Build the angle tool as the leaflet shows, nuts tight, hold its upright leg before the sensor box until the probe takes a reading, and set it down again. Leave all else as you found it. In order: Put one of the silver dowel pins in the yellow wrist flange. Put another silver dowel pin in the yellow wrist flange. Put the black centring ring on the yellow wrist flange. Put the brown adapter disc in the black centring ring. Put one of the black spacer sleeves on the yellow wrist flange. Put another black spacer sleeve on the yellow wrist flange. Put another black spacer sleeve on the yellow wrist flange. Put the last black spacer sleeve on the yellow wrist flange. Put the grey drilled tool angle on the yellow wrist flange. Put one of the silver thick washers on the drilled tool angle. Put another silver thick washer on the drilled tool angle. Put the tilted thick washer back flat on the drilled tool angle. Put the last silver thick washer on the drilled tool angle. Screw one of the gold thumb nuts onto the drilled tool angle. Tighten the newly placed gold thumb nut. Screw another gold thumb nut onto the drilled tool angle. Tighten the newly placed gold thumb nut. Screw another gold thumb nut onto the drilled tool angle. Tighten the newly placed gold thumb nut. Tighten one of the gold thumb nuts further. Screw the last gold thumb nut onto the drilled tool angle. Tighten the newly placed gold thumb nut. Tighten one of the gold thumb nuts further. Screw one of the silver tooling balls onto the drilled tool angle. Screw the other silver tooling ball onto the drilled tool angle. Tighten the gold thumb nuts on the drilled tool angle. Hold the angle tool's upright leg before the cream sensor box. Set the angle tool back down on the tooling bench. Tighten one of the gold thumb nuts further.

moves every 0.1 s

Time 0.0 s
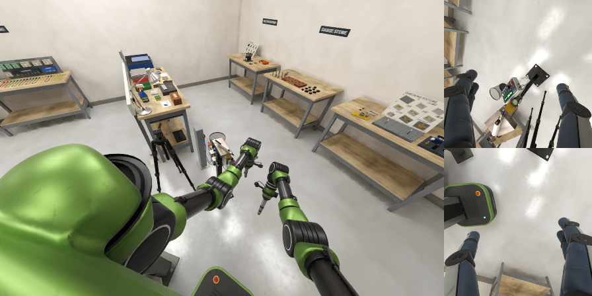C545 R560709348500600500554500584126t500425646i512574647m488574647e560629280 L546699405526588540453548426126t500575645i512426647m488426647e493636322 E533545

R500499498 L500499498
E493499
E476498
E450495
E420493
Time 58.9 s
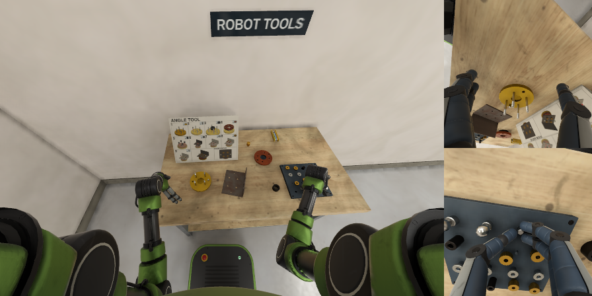C551 R621704336500600500405500469004t500490644i512511645m488512645e561658256 L433688330522597513449500586126t500575645i512426647m488426647e447657226 E500552

hold
Ri500502501m500502501
R500501499t500496501i500502501m500502501
Rt500497501i500502501m500502501
Rt500497502
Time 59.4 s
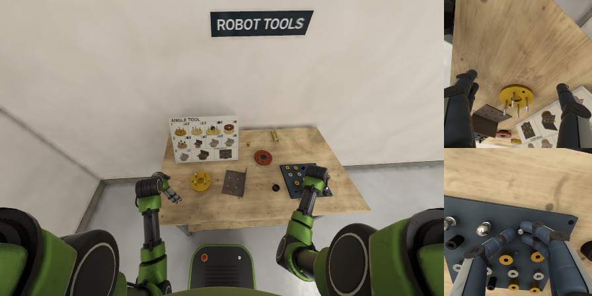C551 R621704336500600500405500469009t500486645i512512646m488513646e561658256 L433688330522597514449500586126t500575645i512426647m488426647e447657226 E500552

Rt500497502i500503501m500502501
Rm500502501
Rm500502501
Rt500496501
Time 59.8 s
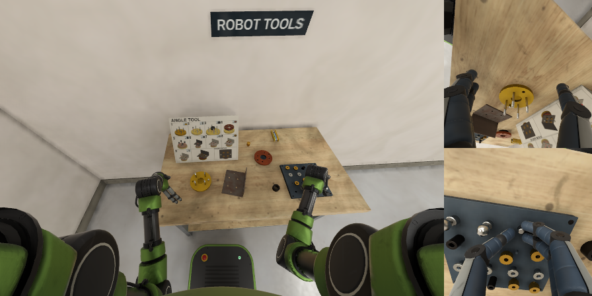C551 R621704336500600500405500469011t500486645i512514647m488513647e561658256 L433688330522597514449500586126t500575645i512426647m488426647e447657226 E500552

hold
hold
R499502498
R499501498
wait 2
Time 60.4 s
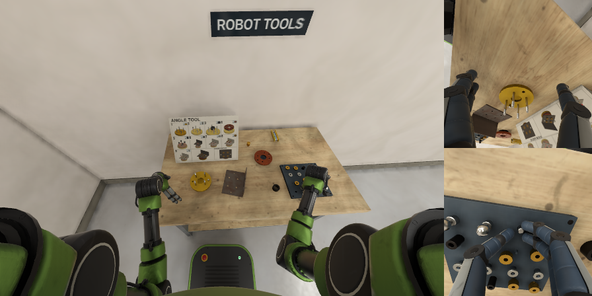C551 R621704336500600500405500469012t500485646i512514647m488514647e561658256 L433688330522597513449500586126t500575645i512426647m488426647e447657226 E500552

hold
Rt500502501i500498501m500498501
R500501498
Rm500498500
R500502498i500497500
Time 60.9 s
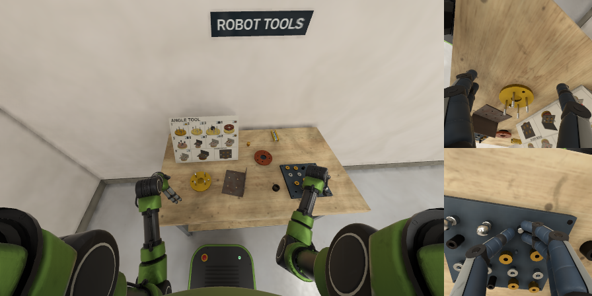C551 R621703336500600500405500469009t500486646i512513648m488512648e561658256 L433688330522597514449500586126t500575645i512426647m488426647e447657226 E500552

Ri500497500
hold
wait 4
R500501498
R500499498
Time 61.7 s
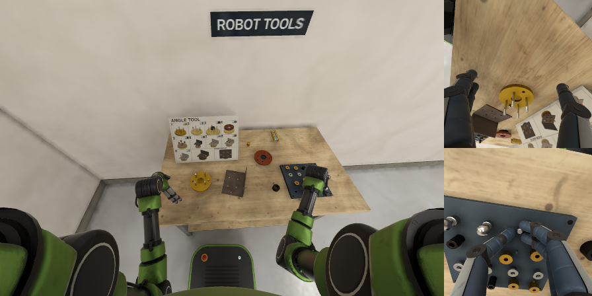C551 R621703336500600500405500469007t500487646i512511648m488512647e561658256 L433688330522597514449500586126t500575645i512426647m488426647e447657226 E500552

R500498498
R500497498
R500495499t500501500
R499494499
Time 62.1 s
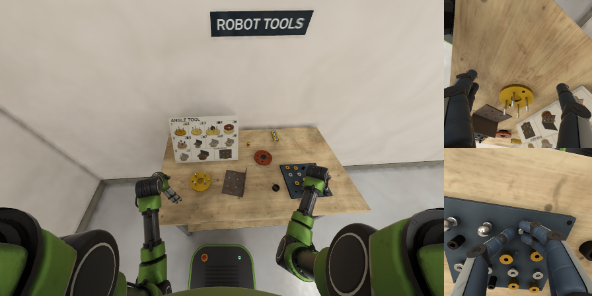C551 R621703335500600500405500469007t500487647i512510648m488512647e561658256 L433688330522597513449500586126t500575645i512426647m488426647e447657226 E500552

R499493500
R499492500
R500492500
R500493499
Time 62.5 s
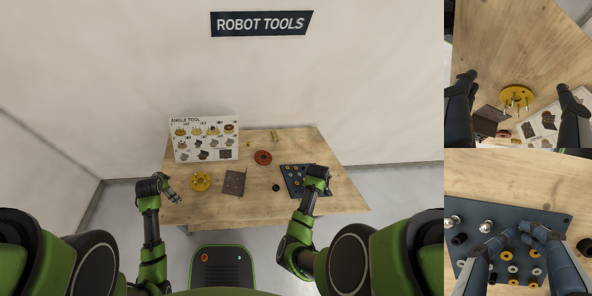C551 R620701336500600500405500469006t500488646i512510648m488512647e561658256 L433688330522597514449500586126t500575645i512426647m488426647e447657226 E500552

R501494498
hold
hold
hold
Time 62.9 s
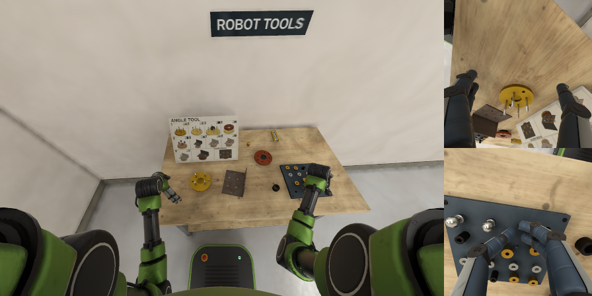C551 R621699335500600500405500469006t500488646i512510648m488512647e561658256 L433688330522597513449500586126t500575645i512426647m488426647e447657226 E500552

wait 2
R500500499t500496499i500505499m500503499
R500501499
R499503499
R499506498
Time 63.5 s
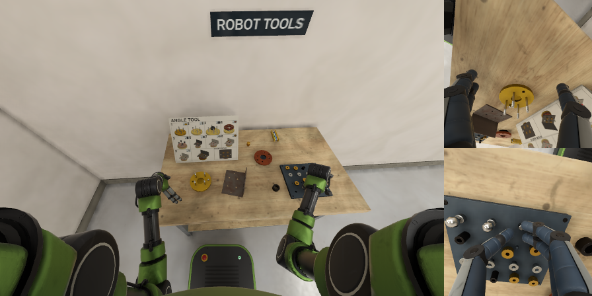C551 R621700335500600500405500469013t500484645i512514647m488514646e561658256 L433688330522597513449500586126t500575645i512426647m488426647e447657226 E500552

R498507498
R498508499
R498507500
R499505500
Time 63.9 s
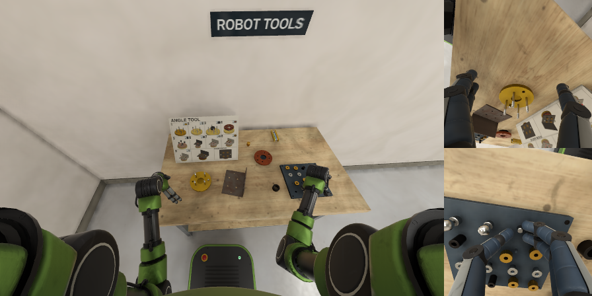C551 R620702335500600500405499469014t500484645i512515647m488515646e561658256 L433688330522597513449500586126t500575645i512426647m488426647e447657226 E500552

R500503500
hold
hold
hold
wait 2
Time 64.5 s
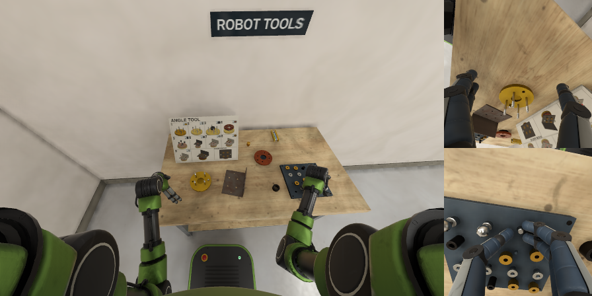C551 R620703335500600500405500469014t500484645i512515647m488515646e561658256 L433688330522597513449500586126t500575645i512426647m488426647e447657226 E500552

hold
Rt500505500i500495500m500496500
hold
Rt500505500i500495500m500496500
Rt500505500i500494500m500495500
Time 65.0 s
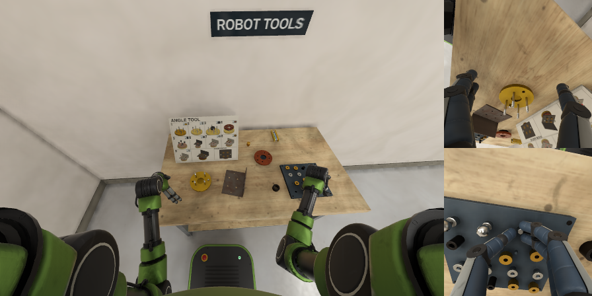C551 R620703335500600500405500469004t500489645i512510647m488511646e561658256 L433688330522597513449500586126t500575645i512426647m488426647e447657226 E500552

Rt500505500i500494500
Rt500505500i500495500m500495500
Rt500501500i500499500m500498500
Rt500503498i500497498m500498499
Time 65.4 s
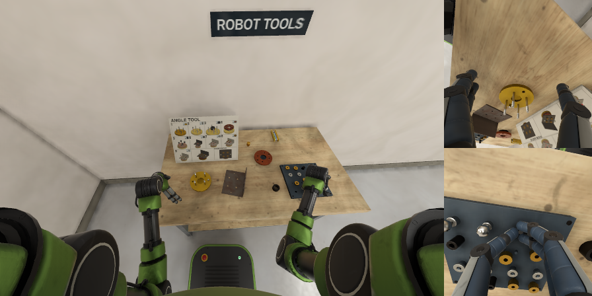C551 R620703335500600500405500469000t500492646i512506647m488508647e561658256 L433688330522597514449500586126t500575645i512426647m488426647e447657226 E500552

Rt500506497i500495498m500496498
Ri500495498
Rm500496498
Rt500505498
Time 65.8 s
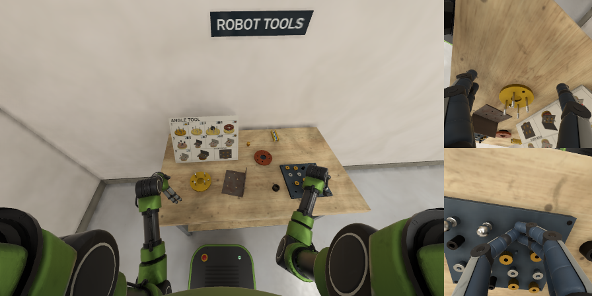C551 R620703335500600500405500469000t500495644i512503646m488505645e561658256 L433688330522597513449500586126t500575645i512426647m488426647e447657226 E500552

Rt500497501i500502500m500502500
Rm500503501
Rt500497500m500504501
Rt500498500i500502500
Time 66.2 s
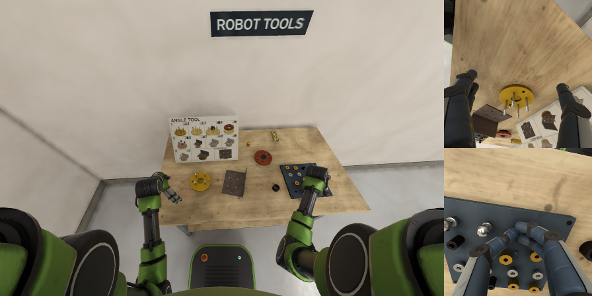C551 R620703335500600500405500469000t500492645i512504645m488507645e561658256 L433688330522597514449500586126t500575645i512426647m488426647e447657226 E500552

Rt500500499m500503501
Rt500501500
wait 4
R500499499
R500498499
R500497499
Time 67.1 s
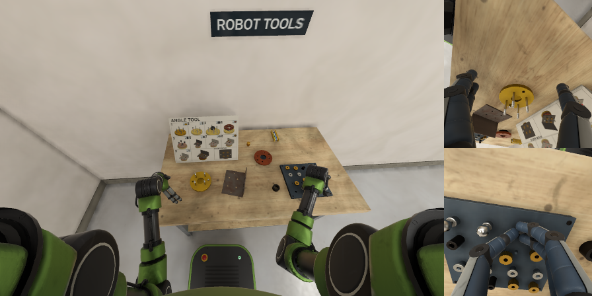C551 R620703335500600500405500469000t500492645i512505645m488509646e561658256 L433688330522597513449500586126t500575645i512426647m488426647e447657226 E500552

R499496499
Ri500501500m500496499
R499497499m500497499
hold
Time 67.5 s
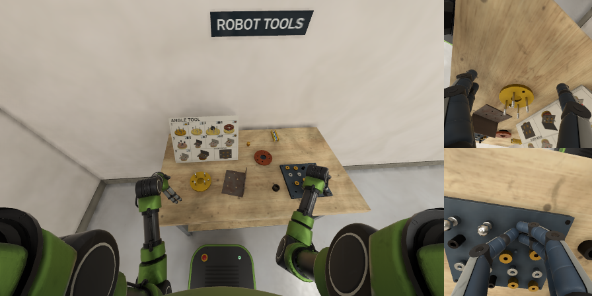C551 R620703335500600500405500469000t500492645i512506646m488507646e561658256 L433688330522597513449500586126t500575645i512426647m488426647e447657226 E500552

R499498499
hold
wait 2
R500499500t500494500i500506501m500506501
Rt500492500i500508501m500508501
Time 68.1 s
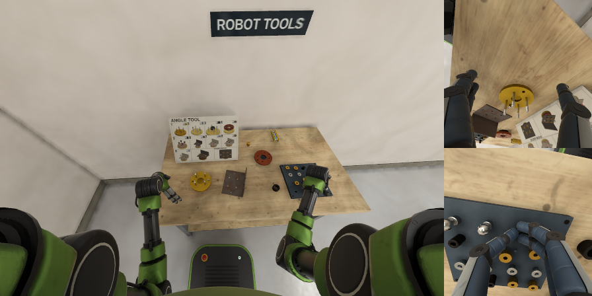C551 R620702335500600500405500469000t500491645i512508646m488507645e561658256 L433688330522597513449500586126t500575645i512426647m488426647e447657226 E500552

Rt500493501
hold
hold
R499499498
R499499497
